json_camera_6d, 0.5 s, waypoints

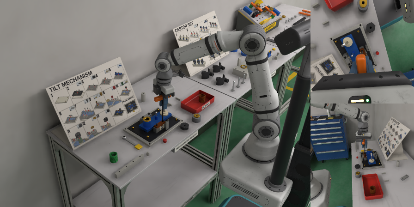R 37 7 1635, 0 82 57, 50 50 -71, 17. Camera 1081, 0 -82 -57
{"arm": {"position": [0.037, 0.007, 1.635], "rotation": [0.868, -0.282, 0.408, 0.496, 0.499, -0.711], "gripper": 0.017}}

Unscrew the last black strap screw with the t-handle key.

{"arm": {"position": [0.037, 0.008, 1.633], "rotation": [0.778, 0.358, -0.517, -0.629, 0.443, -0.640], "gripper": 0.000}}
